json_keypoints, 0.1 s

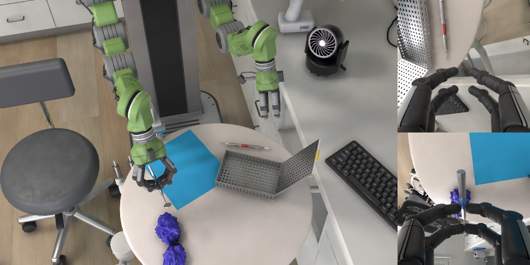R 763 -107 117, 49 10 -86, -23 97 -2, 5, tips 18 -11 131, 18 10 130, -18 6 130, -18 -6 130. L 546 278 85, 40 7 -91, -88 32 -36, 18, tips 18 17 147, 18 -17 146, -18 -17 146, -18 17 146. Camera 1528 -74 1345, -60 7 -80, 18 98 -5
{"right": {"points": [703.3, -118.7, 220.2, 765.5, -119.4, 116.8, 759.7, -94.9, 116.2], "thumb": [18.4, -10.9, 130.6], "index": [18.4, 10.3, 130.4], "middle": [-18.4, 6.4, 129.8], "ring": [-18.4, -6.4, 129.8]}, "left": {"points": [498.3, 269.0, 194.8, 529.4, 283.7, 78.3, 562.7, 271.5, 91.8], "thumb": [18.4, 16.8, 146.6], "index": [18.4, -17.2, 146.2], "middle": [-18.4, -17.2, 146.2], "ring": [-18.4, 16.7, 146.2]}}

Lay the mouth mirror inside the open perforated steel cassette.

{"right": {"points": [698.3, -76.0, 236.3, 760.0, -70.8, 133.1, 753.8, -51.8, 132.2], "thumb": [18.4, -9.3, 129.7], "index": [18.4, 7.0, 128.8], "middle": [-18.4, 4.0, 129.1], "ring": [-18.4, -4.0, 129.1]}, "left": {"points": [498.3, 269.0, 194.8, 529.5, 283.6, 78.3, 562.6, 271.5, 91.7], "thumb": [18.4, 16.6, 146.7], "index": [18.4, -17.3, 146.1], "middle": [-18.4, -17.3, 146.1], "ring": [-18.4, 16.8, 146.1]}}
